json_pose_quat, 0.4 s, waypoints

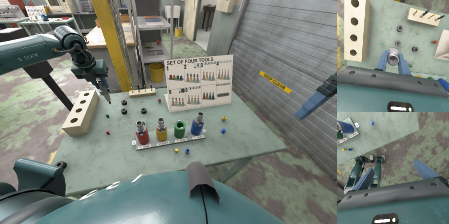R 390 -325 1100, 0 0 -100, 26 -97 0, 110. L 498 408 1009, 28 11 -95, 35 -94 0, 27. Base. Head 12 46. Camera 109 17 1314, 68 14 -72, 21 -98 0
{"right": {"position": [0.390, -0.325, 1.100], "rotation": [0.000, -0.992, -0.129, 0.001], "gripper": 0.110}, "left": {"position": [0.498, 0.408, 1.009], "rotation": [0.029, -0.973, -0.175, -0.151], "gripper": 0.027}, "base": [0.000, 0.000, 0.000], "head": [0.208, 0.801]}

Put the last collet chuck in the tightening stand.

{"right": {"position": [0.389, -0.325, 1.100]}, "left": {"position": [0.486, 0.261, 1.021], "rotation": [-0.001, -0.989, 0.011, -0.149], "gripper": 0.018}, "head": [0.206, 0.800]}
